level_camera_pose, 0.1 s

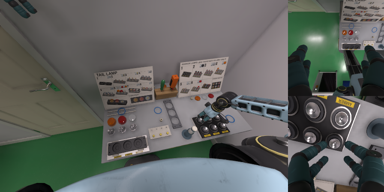R 410 618 267, -1 100 1, -89 0 -45, 34, tips 19 -25 131, 19 25 131, -19 25 131, -19 -25 131. L -360 67 304, 0 100 0, 98 0 18, 112, tips 19 66 131, 19 -66 131, -19 -66 131, -19 66 131. Base. Head -10 54. Camera 713, 0 81 59, 100 0 0
R602655317499600501411500455034t500500500i500500500m500500500r500500500 L410517326500600500598500518112t500500500i500500500m500500500r500500500 B500500500 E500500

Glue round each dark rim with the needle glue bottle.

R597641313497600503430500429034t500499500i500501500r500499500
